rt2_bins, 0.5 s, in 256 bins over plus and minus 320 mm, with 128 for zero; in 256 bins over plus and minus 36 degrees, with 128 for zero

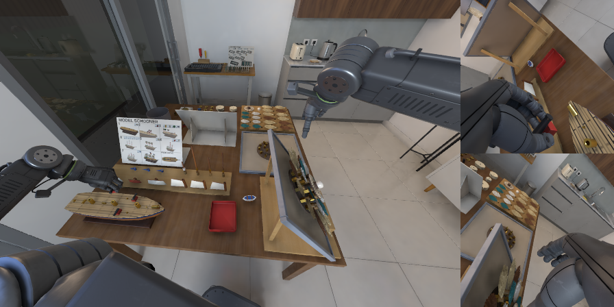R 567 -39 1260, 0 0 -100, 100 0 0, 81, tips 13 -10 103, 18 89 104, 3 89 105, -11 90 102, -24 88 86. L 275 546 1029, 16 14 -98, -43 90 6, 13, tips 14 -25 105, 20 -51 105, 6 -50 105, -8 -36 47, -18 -35 43. Base. Camera 130 32 1514, 67 25 -69, 35 -94 0

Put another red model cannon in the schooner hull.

0 128 128 128 128 128 128 0 128 128 128 128 128 128 128 128 128 128 128 128 128 128 128 124 138 83 128 128 104 255 128 128 128 128 128 128 128 128 128 128 128 128 128 128 128 128 128 128
